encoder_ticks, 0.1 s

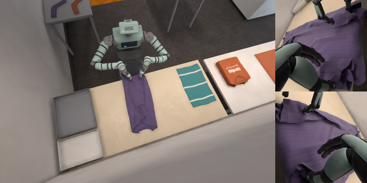R joints 79 57 -57 124 82 -84 71, 495 -67 52, -1 -1 -100, 79 61 -1, 44, tips 12 11 104, 18 68 105, 4 68 105. L joints 62 50 -37 128 85 -103 70, 483 91 53, 0 1 -100, -81 59 1, 44, tips 12 -11 104, 18 -68 106, 3 -68 105. Torso joints 137. Base. Camera 1168 -118 1430, -33 8 -94, 18 98 3
2947,2700,1397,3461,2980,1090,2860,44,12,11,104,18,68,105,4,68,105,2753,2619,1630,3505,3015,876,2848,44,12,-11,104,18,-68,106,3,-68,105,137,0,0,2048

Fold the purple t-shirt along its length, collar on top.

2956,2738,1416,3476,3010,1090,2863,45,12,10,104,18,68,105,4,68,105,2778,2638,1635,3518,3042,856,2899,46,12,-11,104,18,-68,106,3,-68,105,137,0,0,2048
